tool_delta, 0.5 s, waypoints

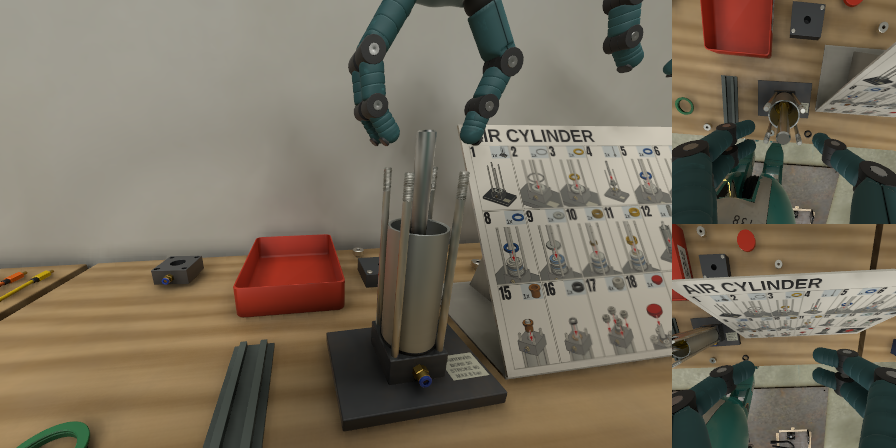R 319 -75 288, 0 100 1, 99 0 15, 58, tips 0 -38 136, 12 37 137, -12 37 137. L 77 -15 225, -1 100 0, 99 0 17, 61, tips 0 40 145, 12 -39 147, -12 -38 146. Base. Head -9 17. Camera 241, 0 30 96, 100 0 0

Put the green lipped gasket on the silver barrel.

R475420499500501500501t500500500i500500500m500500500 L523446474499500502501t500500500i500499500m500500500 B500501500 E500500
